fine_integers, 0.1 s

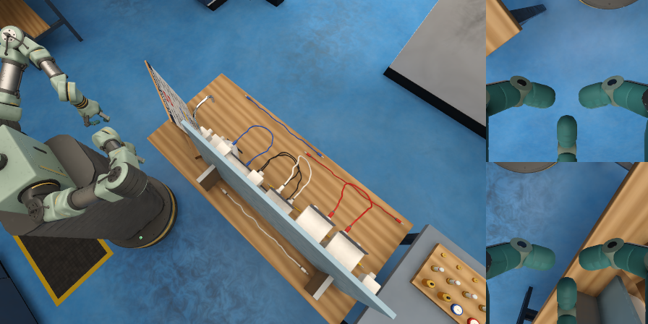R 340 -146 254, 0 0 -100, 100 0 0, 24, tips 0 -20 133, 17 10 132, -18 10 132. L 341 154 256, 0 0 -100, -100 0 0, 24, tips 0 20 133, 17 -10 132, -18 -10 132. Base. Camera 494 -807 1301, 19 27 -94, 73 -68 -5
34026,-14648,25439,-22231,-22185,73,2392,0,-1981,13252,1727,990,13245,-1755,993,13248,34066,15437,25630,-22202,22198,-21,2396,0,1978,13252,1740,-968,13231,-1754,-1011,13248,0,0,0

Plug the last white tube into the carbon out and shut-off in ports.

34030,-14627,25442,-22243,-22198,93,2384,0,-2027,13256,1735,1028,13213,-1770,1047,13233,34068,15459,25623,-22210,22208,-44,2394,0,2050,13256,1734,-955,13237,-1735,-1008,13245,-13,-2033,290
